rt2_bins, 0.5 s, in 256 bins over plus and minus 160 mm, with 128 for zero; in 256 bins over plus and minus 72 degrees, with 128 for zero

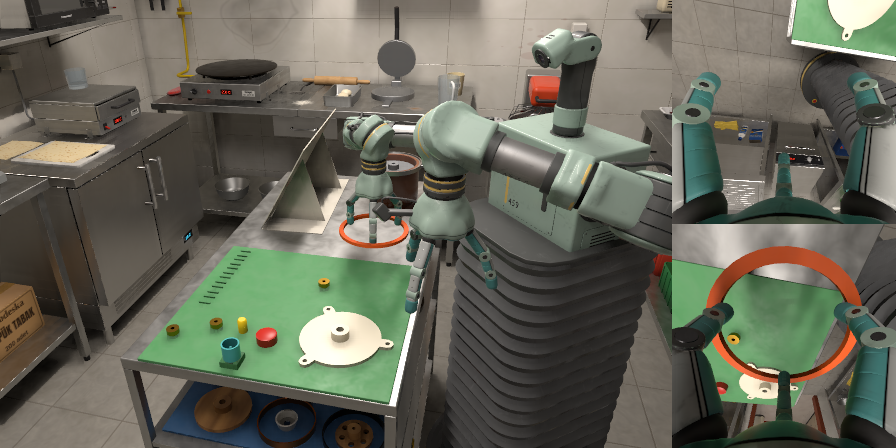R 363 -243 139, 0 0 -100, -53 85 0, 122, tips 0 -69 147, 60 34 147, -59 34 147. L 490 237 303, 0 0 -100, 0 -100 0, 142, tips 0 82 147, 71 -41 147, -71 -41 147. Base. Camera 905 842 779, -33 -82 -46, -92 39 -3

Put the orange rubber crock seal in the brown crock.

0 78 55 154 128 128 128 0 128 126 127 130 129 127 126 129 127 128 127 128 128 128 128 0 128 128 128 128 128 128 128 128 128 128 128 128
